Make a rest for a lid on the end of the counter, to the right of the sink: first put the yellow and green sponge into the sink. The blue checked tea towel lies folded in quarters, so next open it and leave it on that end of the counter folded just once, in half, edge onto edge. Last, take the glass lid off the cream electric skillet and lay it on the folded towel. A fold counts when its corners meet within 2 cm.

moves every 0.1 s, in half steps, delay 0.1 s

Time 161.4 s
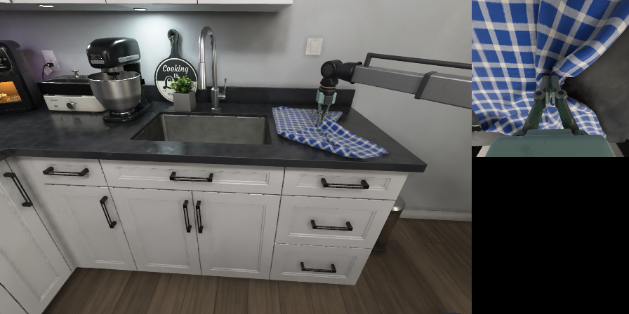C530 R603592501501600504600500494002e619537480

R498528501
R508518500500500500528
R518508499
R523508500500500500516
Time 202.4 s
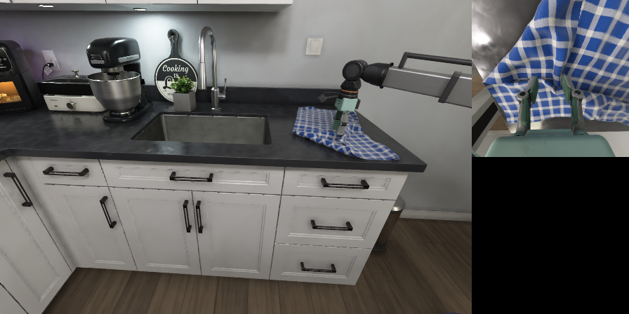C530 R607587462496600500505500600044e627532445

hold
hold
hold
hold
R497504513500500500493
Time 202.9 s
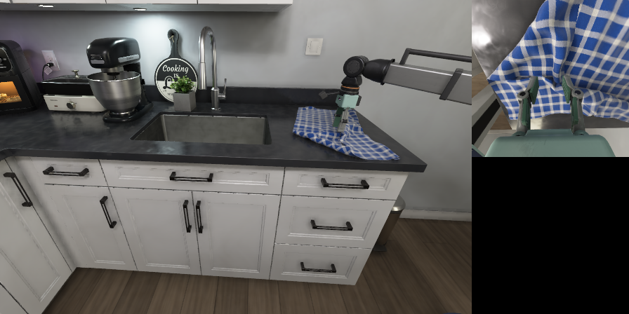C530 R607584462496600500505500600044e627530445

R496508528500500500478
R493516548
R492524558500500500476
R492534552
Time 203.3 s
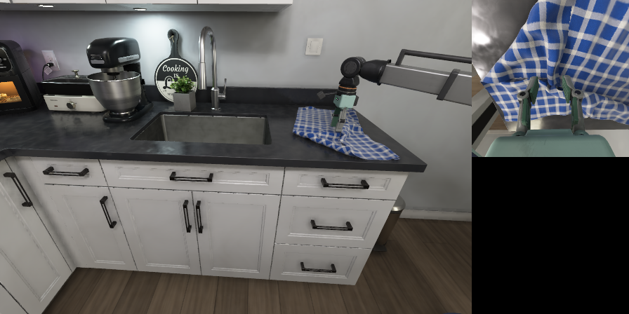C530 R606586467496600500505500600044e626531448

R494544537
R497546519
R500544506
R501538502
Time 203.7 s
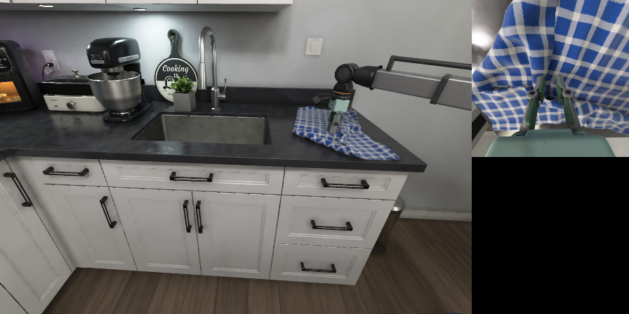C530 R605592473496600500505500600020e625536455

R500532500
R500522500
R500512500500500500511
R501506502
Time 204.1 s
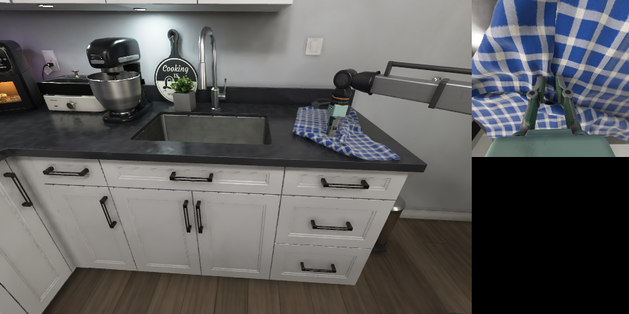C530 R605597473496600500505500600020e625541455

R500506506499500498522
R500508508
R500506508500500500510
R501506510
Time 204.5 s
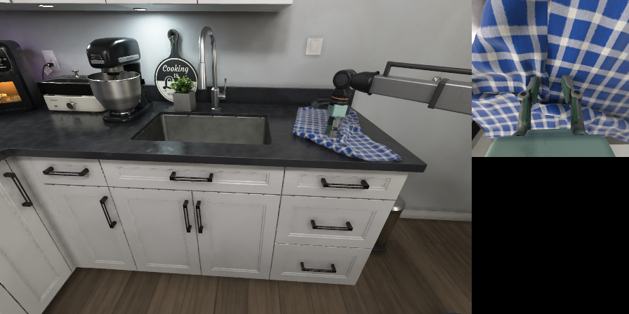C530 R605597473497600500505501600045e624541456

R501506510500500500512
R499508511
R499508511
hold
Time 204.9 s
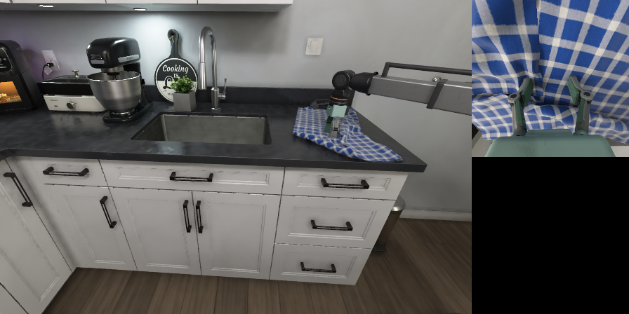C530 R605598475497600499505501600064e624542457

R500502506
R501490504
R501474502502500499496
R502452493
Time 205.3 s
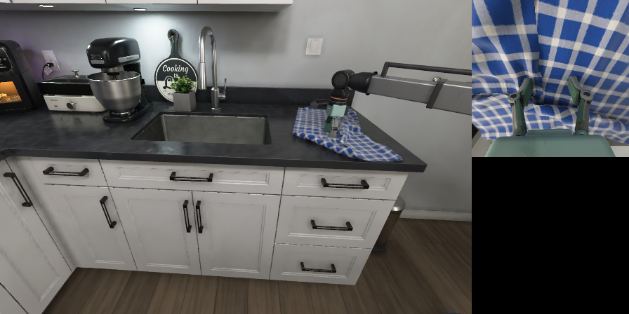C530 R605598476497600499505501600064e624541458

R503438481502500501490
R505444459500500500486
R506460440500500500487
R506476434
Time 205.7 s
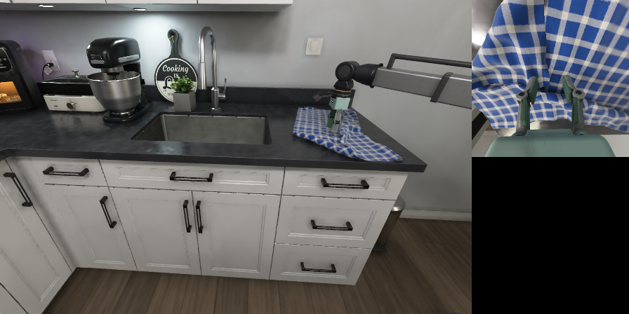C530 R606589472496600500505500600043e625534455

R506488440
R504494463
R503498482
hold
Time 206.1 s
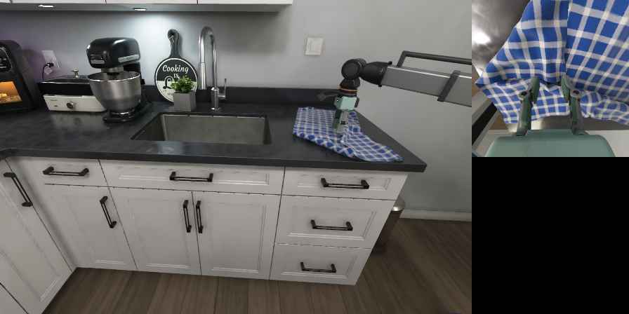C530 R606586463497600500505500600040e626532446

R499500498
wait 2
R497516505506500500517
R497532511510500499522
R497544511512500499500
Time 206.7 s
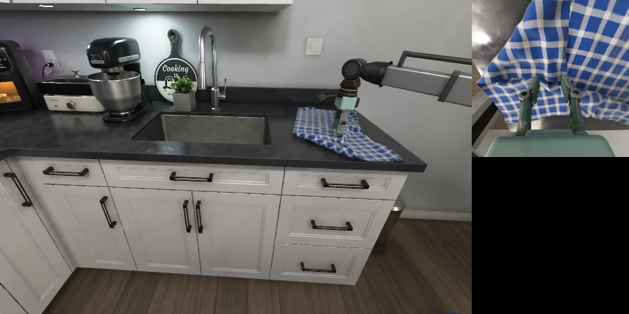C530 R606587463497600501505500600040e626532446

R498548509
R499546504
R501540502
R501528502
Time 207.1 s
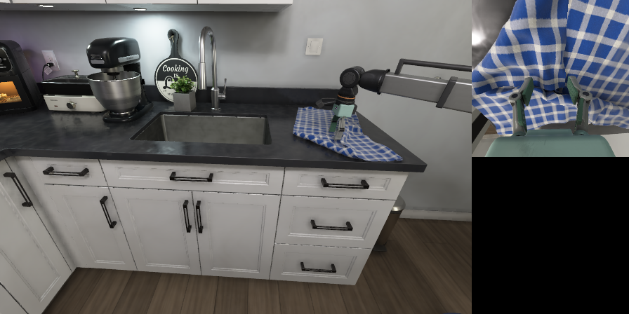C530 R606594465497600506505494600062e626538444

R500514500501500502489
R499504498
R498502494500500500479
R500498492
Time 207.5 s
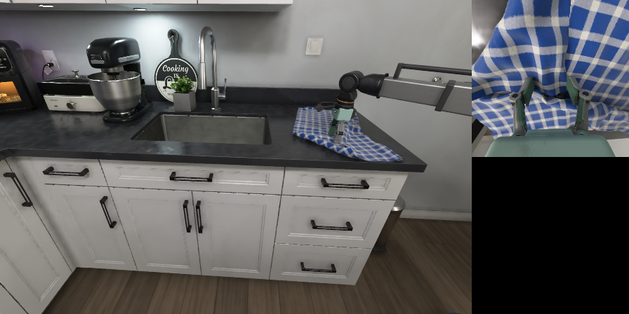C530 R606597465497600506505495600055e626541444

R500500492502500499490
R499498490
R500498492502500499490
R499498490500500500490
